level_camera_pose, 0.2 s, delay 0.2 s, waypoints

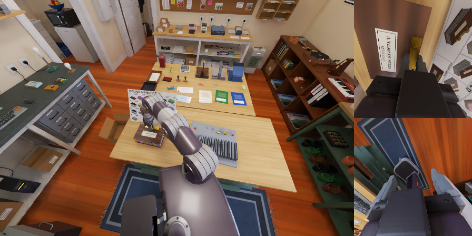R 382 614 -432, 1 100 -1, -41 0 -91, 94. L -214 840 531, 0 100 0, 22 0 98, 21. Base. Head 80 53. Camera 921, 0 80 60, 100 0 0
R596653142501600499459500409094 L447710383500600500522500598021 B500500500 E500500

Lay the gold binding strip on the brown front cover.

R596654142501600500460500408094 L447710383500600500522500598031 B500500499
